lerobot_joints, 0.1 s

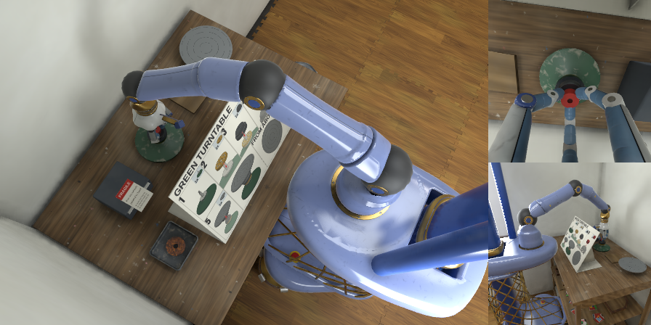R joints -5 58 8 68 -9 54 -52, 639 93 90, 0 0 -100, 40 91 0, 21, tips 0 -18 146, 17 9 145, -16 10 146. Torso joints 556. Base. Camera 228 406 1231, 12 -29 -95, -88 -48 4
{"j1.pos": -4.5, "j2.pos": 58.3, "j3.pos": 8.4, "j4.pos": 68.3, "j5.pos": -8.9, "j6.pos": 54.1, "j7.pos": -51.9, "grip.pos": 15, "thumb_x.pos": 0.0, "thumb_y.pos": -18.0, "thumb_z.pos": 146.0, "index_x.pos": 16.7, "index_y.pos": 9.0, "index_z.pos": 145.5, "middle_x.pos": -16.1, "middle_y.pos": 10.2, "middle_z.pos": 145.9, "t1.pos": 556.0, "forward.pos": 0.0, "left.pos": 0.0, "turn_left.pos": 0.0}

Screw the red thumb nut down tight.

{"j1.pos": -7.6, "j2.pos": 58.0, "j3.pos": 2.6, "j4.pos": 68.3, "j5.pos": -2.7, "j6.pos": 53.9, "j7.pos": -28.6, "grip.pos": 5, "thumb_x.pos": 0.0, "thumb_y.pos": -4.0, "thumb_z.pos": 139.3, "index_x.pos": -1.5, "index_y.pos": 0.0, "index_z.pos": 135.2, "middle_x.pos": 1.2, "middle_y.pos": -1.6, "middle_z.pos": 135.5, "t1.pos": 556.0, "forward.pos": 0.0, "left.pos": 0.0, "turn_left.pos": 0.0}
